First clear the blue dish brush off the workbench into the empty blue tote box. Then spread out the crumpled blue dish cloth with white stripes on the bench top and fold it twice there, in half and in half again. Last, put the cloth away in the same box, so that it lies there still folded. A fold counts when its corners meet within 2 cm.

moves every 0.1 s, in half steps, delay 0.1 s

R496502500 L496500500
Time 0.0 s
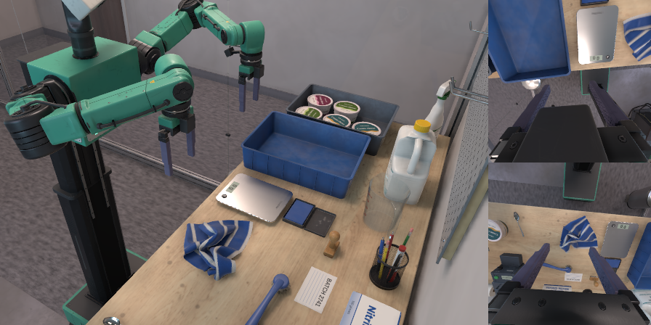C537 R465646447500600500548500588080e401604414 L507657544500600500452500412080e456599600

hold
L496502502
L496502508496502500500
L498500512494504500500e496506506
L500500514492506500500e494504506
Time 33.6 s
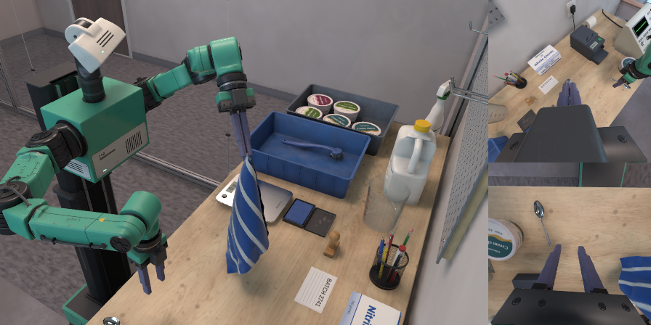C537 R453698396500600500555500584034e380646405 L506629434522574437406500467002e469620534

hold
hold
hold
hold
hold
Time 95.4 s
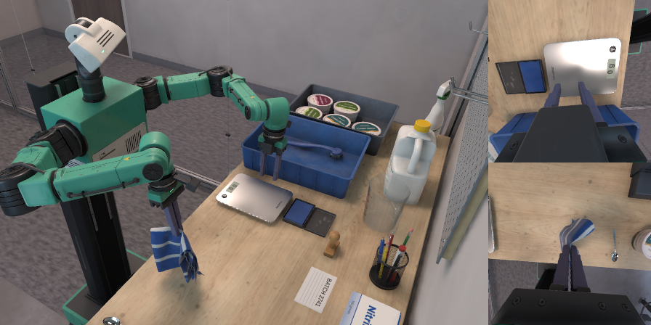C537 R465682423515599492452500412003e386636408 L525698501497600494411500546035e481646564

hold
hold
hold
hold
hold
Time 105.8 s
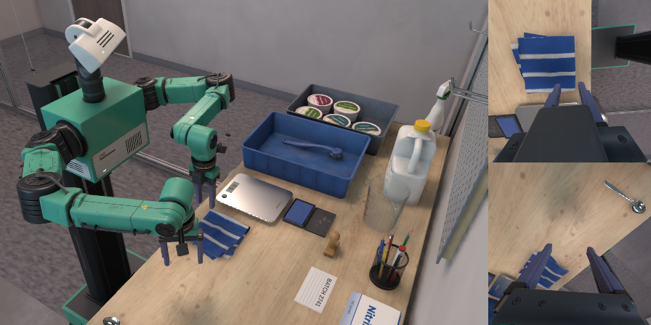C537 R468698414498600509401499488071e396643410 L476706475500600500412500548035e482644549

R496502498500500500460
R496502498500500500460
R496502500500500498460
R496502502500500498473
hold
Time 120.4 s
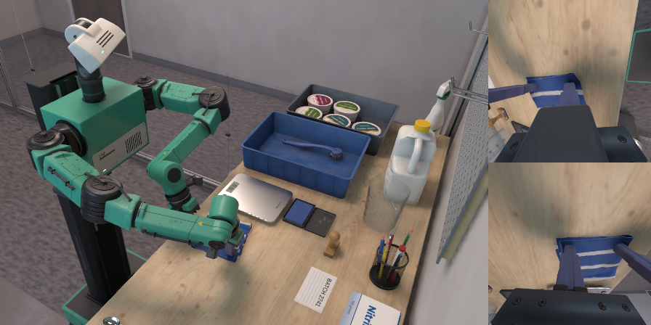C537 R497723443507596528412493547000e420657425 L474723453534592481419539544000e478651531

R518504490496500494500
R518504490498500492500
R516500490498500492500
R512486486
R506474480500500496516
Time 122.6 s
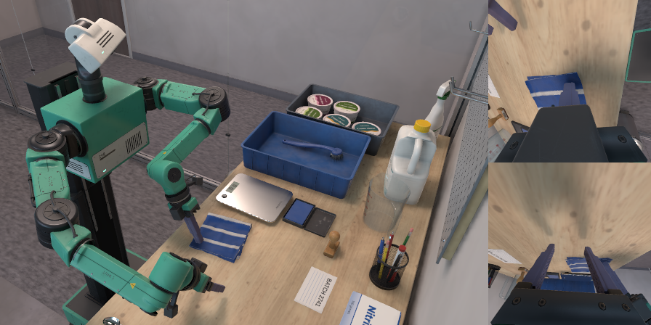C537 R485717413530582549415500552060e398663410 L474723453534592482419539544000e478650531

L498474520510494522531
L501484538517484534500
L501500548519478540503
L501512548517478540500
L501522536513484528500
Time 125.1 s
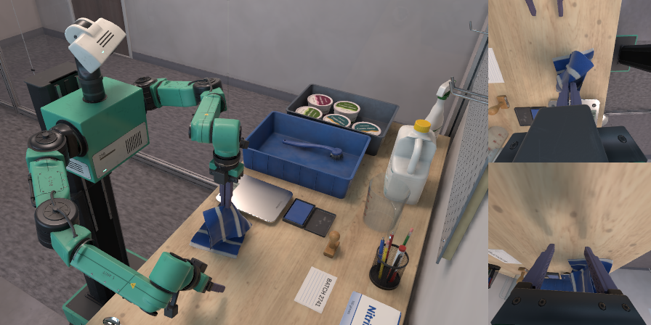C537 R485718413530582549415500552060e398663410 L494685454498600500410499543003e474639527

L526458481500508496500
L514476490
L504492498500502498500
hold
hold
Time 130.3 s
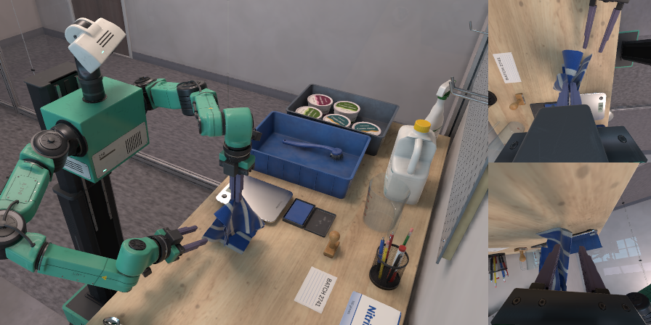C537 R475707446556544570435470570037e369668406 L500677450500600500412500548003e465636514

R498500500
hold
R498502500
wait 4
R502506508500500500497
R510512518
R513516524
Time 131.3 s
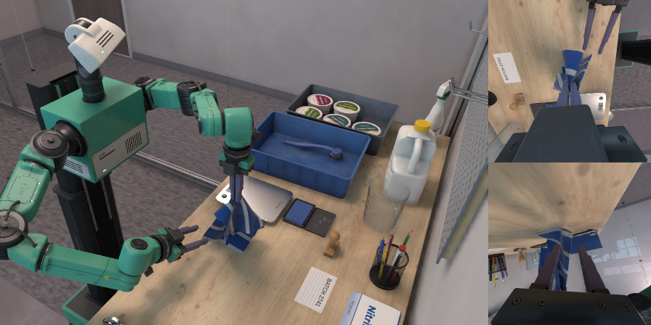C537 R477708447556544570435470570037e370669406 L500677450500600500412500548003e465636514

R512516522
R510514522
R510512520
R504508512500500500466
hold
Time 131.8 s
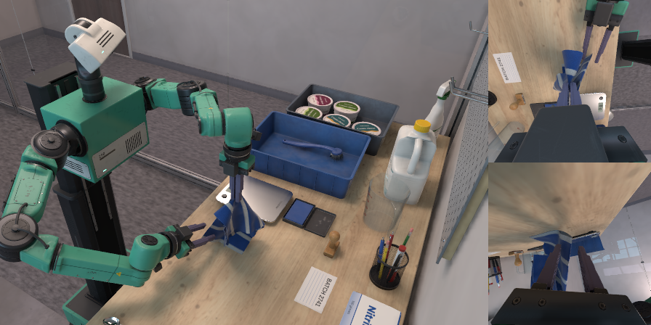C537 R481711453556544570435470570019e374671406 L500677450500600500412500548003e464636514

R496502500
hold
R496498496496500500500 L494502504498492500500
R496494490492498500500 L496502506496480498500
R494486484484496502500 L500502506494458498500e515498524
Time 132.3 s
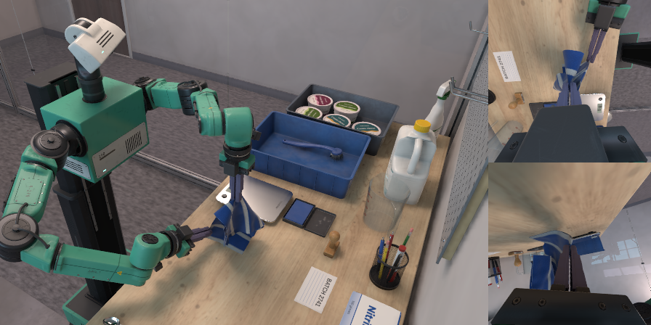C537 R481711453555546570435471570002e375671406 L500677450500600499410500544003e465636514

R490478478476494505500 L502502508490438498500
R487474474472494505500 L502500506488430496500
R489476472472494505500 L504500506488430496500e517496532
R489474470472492507500 L504500506488430496500
R489476470472492507500 L504500506488430496500
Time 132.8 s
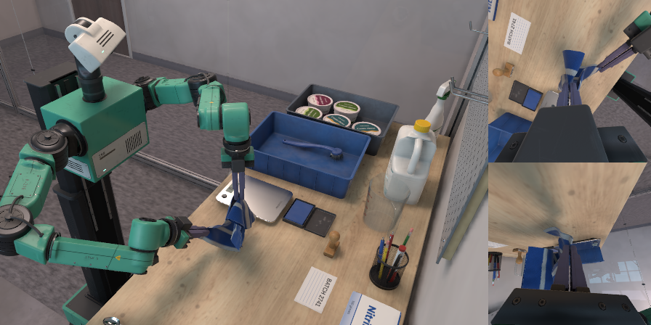C537 R479705446550563560432485572002e375663405 L502677451506599491401505486003e471634524

R489476472472494505500 L506502508488428498500
R491474472472494505500 L508502508488428498500e504494516
R493476470472494507500e526468501 L506502506490430496500
R495478468472494507500 L506502506490430496500
R501478468472492505500 L506506504488430498500
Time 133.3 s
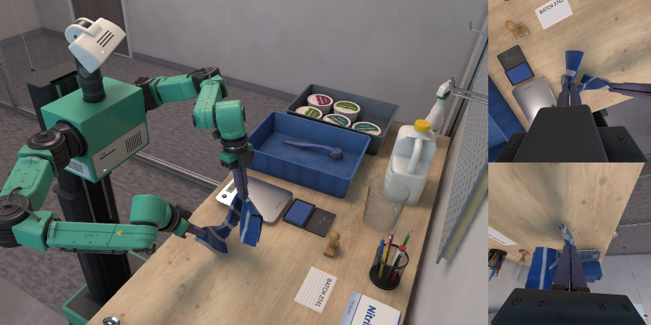C537 R477698438543579544429499570002e378656404 L505677453516598488431503428002e474632531

R505480468472492505500 L508508504484430500500
R509482466472494505500 L510510504482430504500
R511484466472494505500 L508512504482430506500e502502502
R515486464470494505500 L508512502482430506500
R519486464470494505500 L508512500482430506500
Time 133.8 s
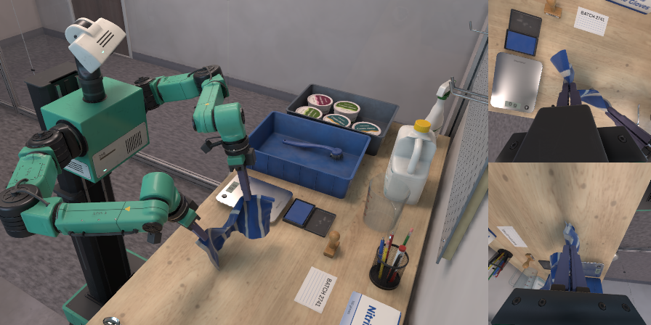C537 R480693430537589527424511564002e385649405 L508679454522597487484490402002e475632533

R521488464472494505500 L508516500482430506500
R521488462472494505500 L510516500480432506500
R521488462470494505500 L510516500480432506500e502504498
R521486464470494505500 L510516500480430506500e500502496
R521486464472494505500 L508514500480430506500e502506492
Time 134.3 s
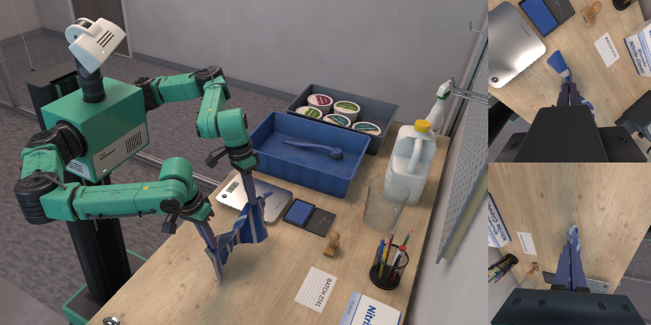C537 R487689419530595502419524554002e395643409 L512683454525596485553474419002e476634535

R521486464472494505500 L508514500482434506500e500506494
R513492474478496502500 L506512502486452504500e502506494
R506496484488498500500 L502508500492472502500
R500498492 L496504500496486502500
R496500496498500500500
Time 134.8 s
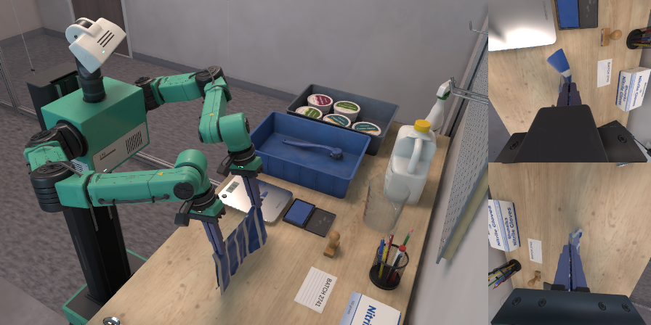C537 R492686412527595486416530546002e402638414 L514686454527595485583469454002e476634535

hold
hold
R496502500
hold
L498500498
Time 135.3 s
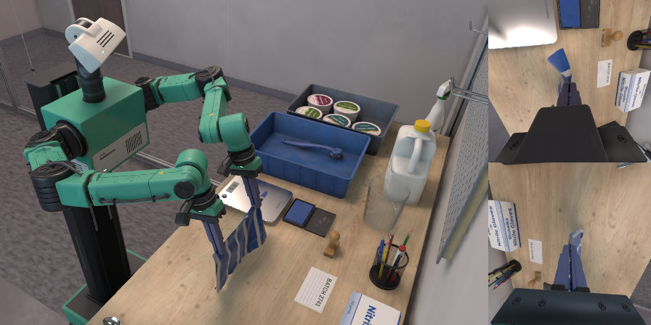C537 R492686412527595485416530546002e403638414 L514686454527595485584469455002e476634535

R494504498 L500498498
hold
hold
hold
hold
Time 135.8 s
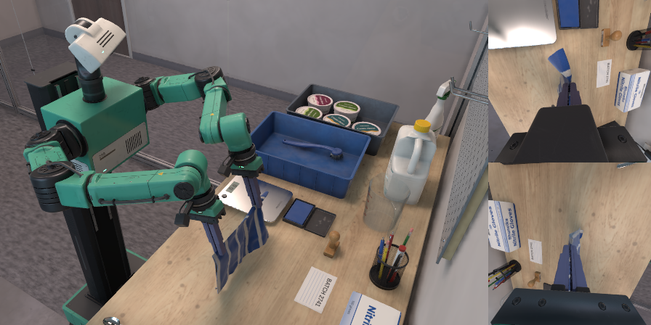C537 R492686412527595485416530546002e403638414 L515686453527595485583469454002e476634534

hold
hold
hold
hold
hold
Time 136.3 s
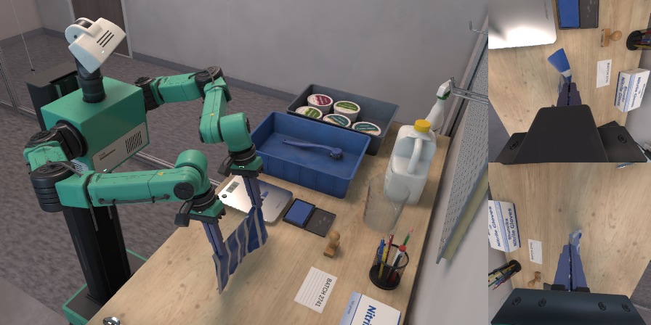C537 R492686412527595485416530546002e403638414 L515686453527595485583469455002e476634534

hold
hold
hold
hold
hold
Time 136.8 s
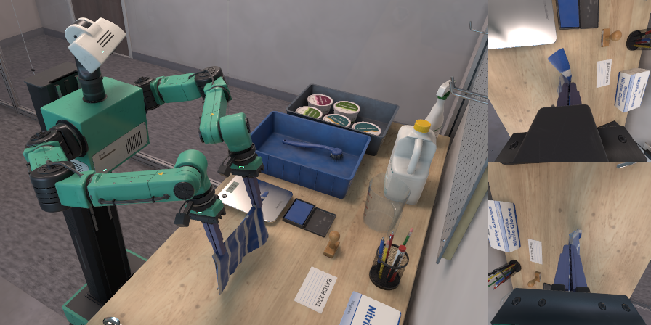C537 R492686412527595485416530546002e403638414 L515686453527595485583469454002e476634534

hold
hold
R492510502 L492510502502500502500
R484520506502500504500 L484520506502500504500
R468534513504500508500 L468534515504500508500
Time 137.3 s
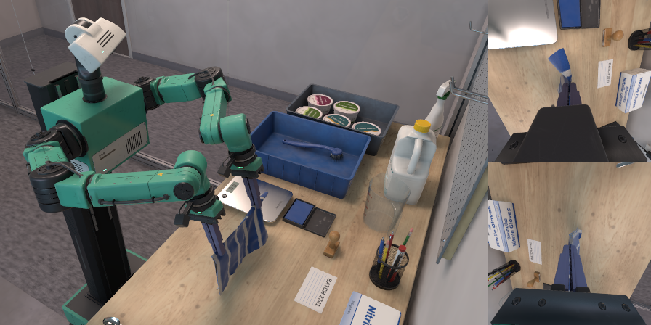C537 R491687412526595485416530546002e402638414 L514687454526596486584470454002e476634534

R450546521506498512500 L452544523506500512500
R437544527508498516500 L439544529508498514500
R429538532510500516500 L429540534510498516500
R429542532508500514500 L429542532508500516500e506508516
R431548527506500514500 L433546527506500514500
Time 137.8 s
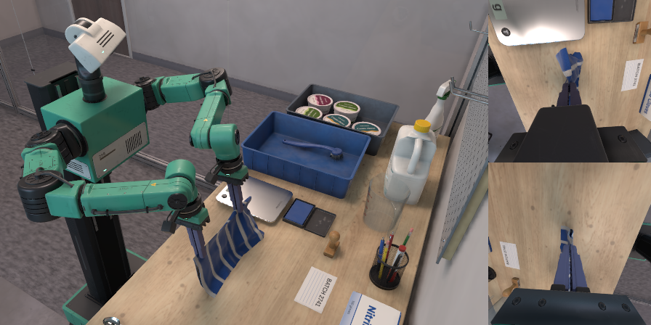C537 R477698419515598492413517547002e396642410 L500698461515599492587483453002e478637539

R434552523506500514500 L438550523506500512500
R438554517506500512500e484512492 L440554519506500510500
R442556509506500510500 L442554511506500510500
R444554503506500508500 L444554505504500508500
R444554501504500508500 L444554501504500508500
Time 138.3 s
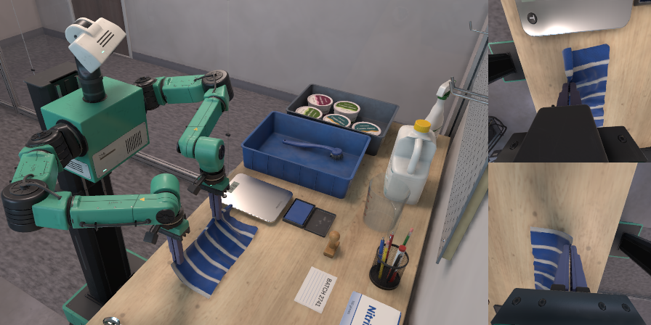C537 R461712424505600497412506547002e388646406 L484711466505600497588494452002e480641542

R446552501504500508500 L444550499504500506500e491486476
R452542503 L450542501502500506500e471430463
R456532505502500504500 L460530505502500504500e463420463
R468520505 L472518507e473452477
R482510502502500502528 L482510504500500502527e488480488
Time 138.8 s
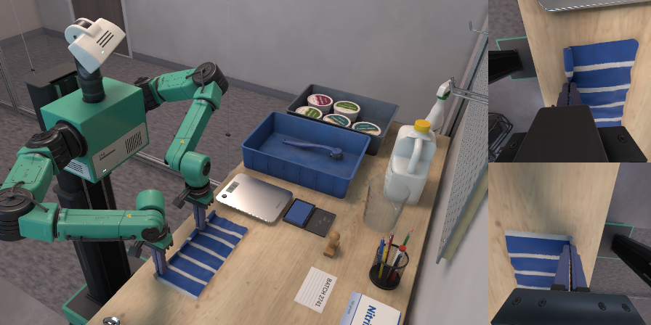C537 R449723425501600500412501548002e380651404 L472723467501600500588499452002e475632535

R492506502 Le496494494
L498504502
hold
hold
hold
R496500498 L496500500
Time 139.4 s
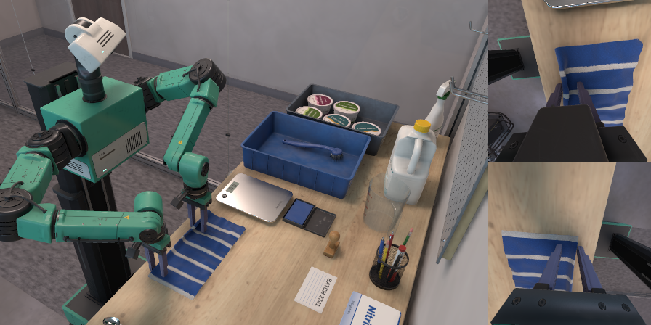C537 R448724426500600500412500548030e379651404 L471724467500600500588500452029e473628533

R494496500 L494496500
R492490502500498500500 L492488502500502498500
R494480502500492500500 L492480508502512496500
R500474502500484500500 L492474512504526494500
R510476502500474500500 L498476514504542490500e494484512
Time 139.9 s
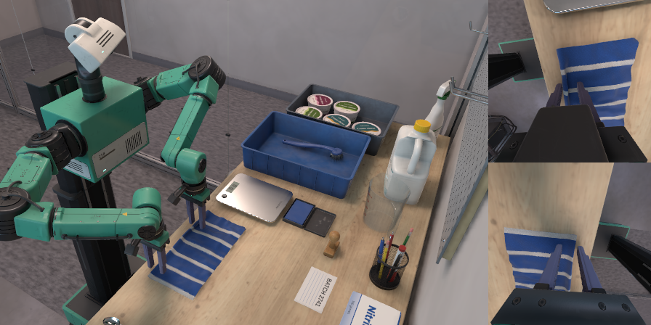C537 R447720426500600500410500544030e378650404 L470720469502600500585499447029e473626534

R518480500500466500500 L504482516504554488503e494484512
R520482498500464500500 L506484516506560486500
R522482496500464500503 L506484514506560486500
R522484498500462498500 L506484514504560486500
R520484498500462498500 L506484514504560486500
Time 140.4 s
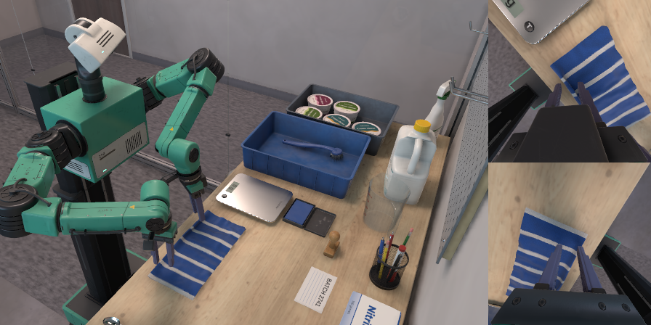C537 R453714426499600500401499513030e382648405 L472715473514599499546493411032e471622538

R520482498500464500500 L506482514506560484500
R522482496500464500500 L504484514506560484500e497488526
R522484496500464500500 L504484514506558486500e497488530
R520484498500464498500 L506484512506558486500e501492534
R522482498500462498500 L506484512504560486500e503496538
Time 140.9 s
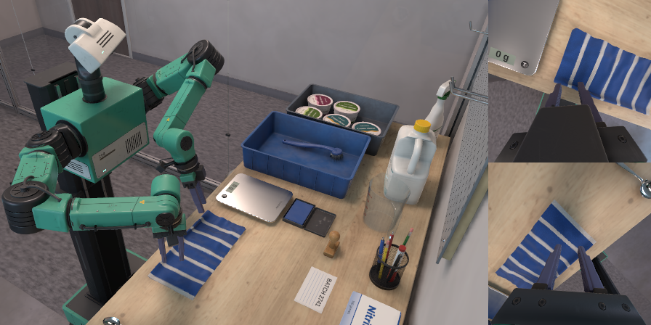C537 R460709425499600500402499478033e388647406 L474709476526596492490494401032e471619546

R520484498500464498500 L504484512504556486500e501496540
R514488498500474500500 L500488508504542490500
R506494498500486500500 L498494504504526494500
R500498498500494498500
R498502498
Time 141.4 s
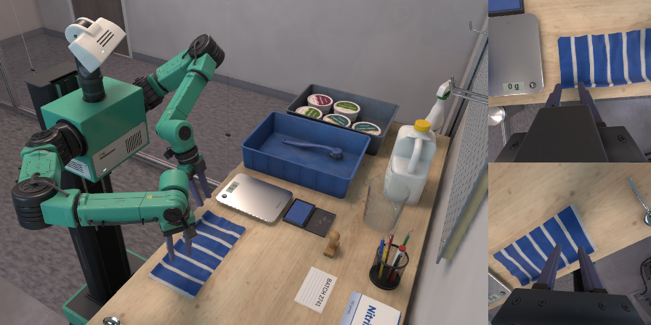C537 R464706425499600500410499456033e393646408 L476706479530594484452500412032e470617554

hold
hold
hold
hold
R502502508500496500500
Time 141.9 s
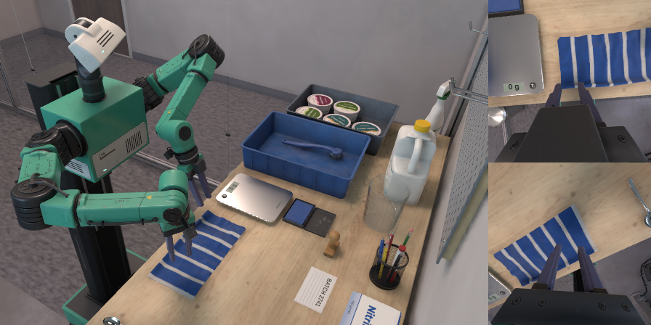C537 R464706424500600500411500455033e393646408 L476706479530594484452500412032e470617554

R512504522500492500500
R531508543500484500500
R547510563500476500500
R554512573502472502500
R554512573502470502500e577500552
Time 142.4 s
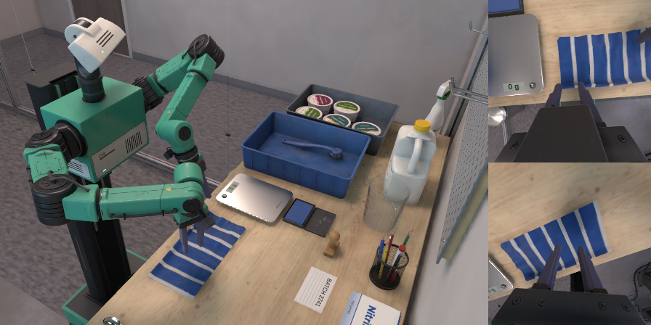C537 R473707435499600500418499443033e402646412 L476706479530594484453500412032e470617554

R552512573502470500500
R552510571502472498500
R552510571502472498500
R554512573500472498500
R554512573500472498500
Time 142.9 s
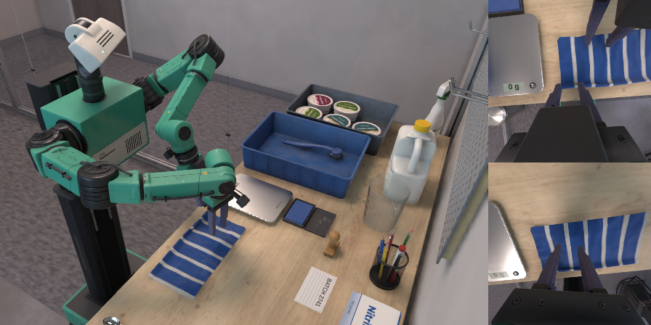C537 R487710453497600501435499424033e420647426 L475706479530594484453500412032e470617554

R549510569502472500500
R535506549502478500500
R519506530500488498500
R504504510
hold
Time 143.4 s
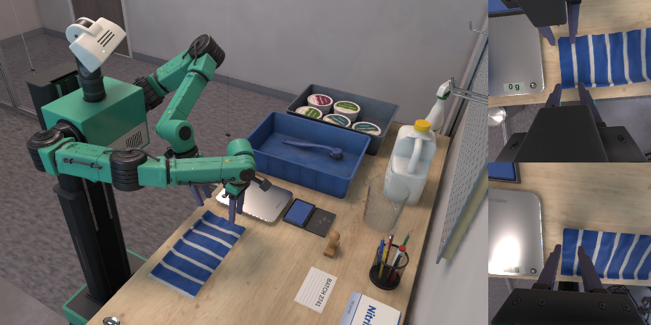C537 R499712469496600501452499412033e431650445 L476706479530594484453500412032e470617553

hold
R496500498
R496500500
hold
hold
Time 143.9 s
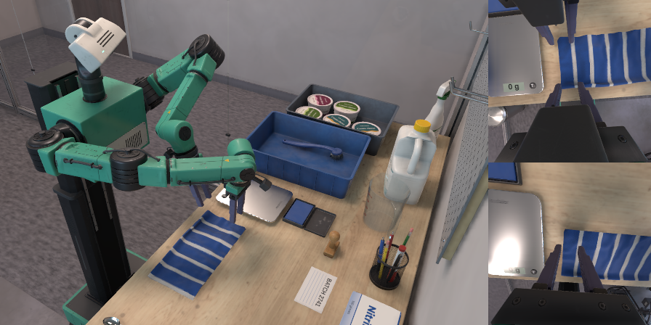C537 R500712469496600501452499412033e432650446 L476706479530594484452500412032e470617554

hold
R492500498
R492500496
hold
hold
hold
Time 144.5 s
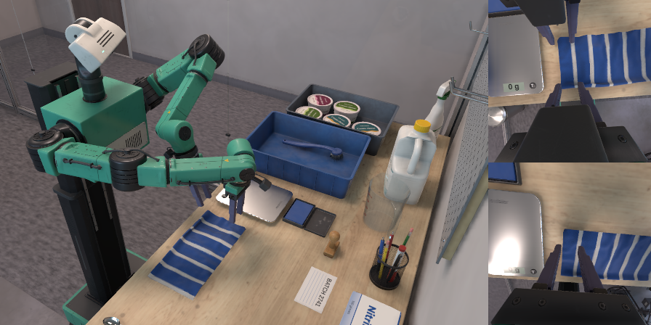C537 R500712468496600501452499412033e431650445 L476706479530594484452500412032e470617554

R490506502 L500508500498500500500
R488514504498498500497 L506518502498500500497
R486526506496498502500 L514536504496500502500
R484536510496500502500 L520550504494500502500e524540515
R484540510496500502500 L518554504494502502500e530554517
R486538506496500502500 L510550504496500502500e528554515
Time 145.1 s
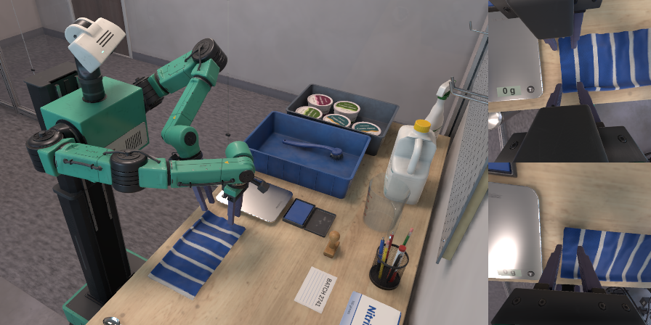C537 R498717470495600499453497412030e432652446 L479713479528594481452497412029e474622555

R490534504 L502542502e524552511
R492530500 L496534502e518546510
R494518498500500500497 L486520504e512534514
R494506498 L480508508e506522516
L480504508e504518514
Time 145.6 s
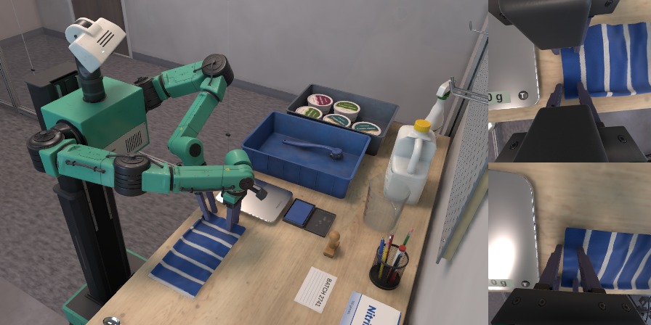C537 R497724471494600497453495412030e432656447 L480723481527594480453495412029e479634557

L484506504500500500497e504514510
L490506500e504512510
L494506500e502508506
Le500502506
hold
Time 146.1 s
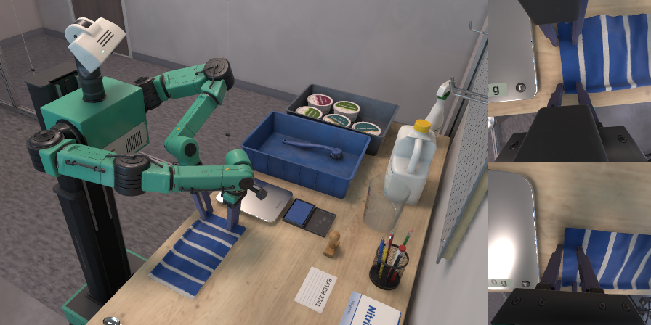C537 R497724471494600497453495412027e432656447 L477724482527594480453495412026e480638558

L498504500
R494506498498500500490 L498504500500500500490
R494506498498500500490 L498504500500500500490
R494506498500500500490 L498504500500500500492
R494506496500500502491 L498504500500500500492
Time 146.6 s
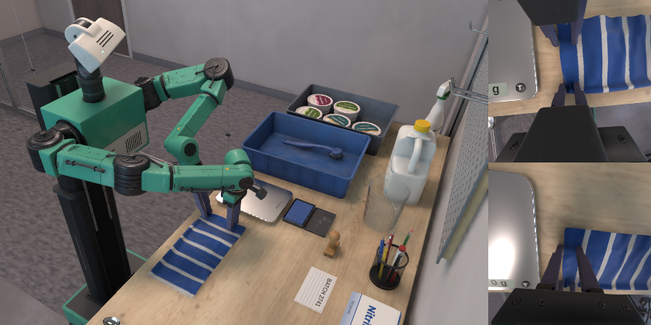C537 R497724471495600497453495412018e432656447 L477724482527594479453494412017e480638559

R494506498500500502491 L498504500502500500495
R494506498500500500494
hold
hold
hold
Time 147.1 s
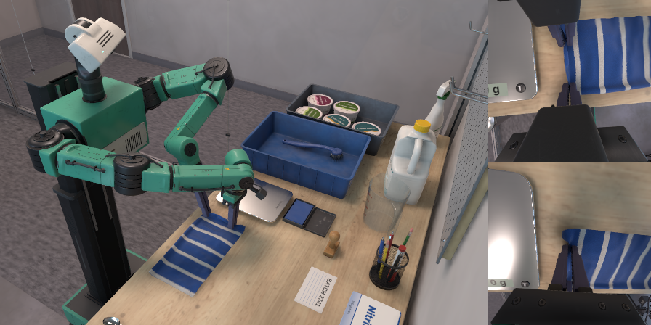C537 R497724471494600497453494412007e432656447 L477724482528594479452495412003e480638559

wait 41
R494504496 L496502498
R492490490 L492490492
R488474482 L490474484
R484464480 L488464480
R484464482500500500495 L488464482
R490476488 L490478488
